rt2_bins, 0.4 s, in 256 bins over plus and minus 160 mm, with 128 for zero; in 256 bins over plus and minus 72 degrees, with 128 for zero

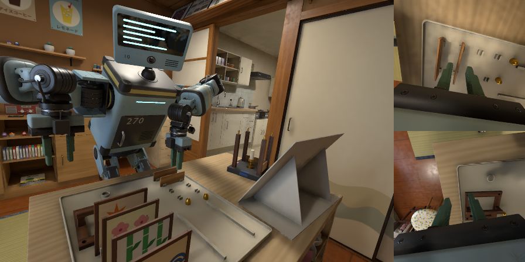R 378 -424 158, 0 0 -100, -2 100 0, 36. L 464 -70 82, 0 0 -100, 99 -11 0, 28. Base. Camera 957 -531 360, -64 74 -19, 74 67 9

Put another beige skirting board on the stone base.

0 128 128 128 128 128 128 171 128 127 123 128 128 128 190 128 128 128
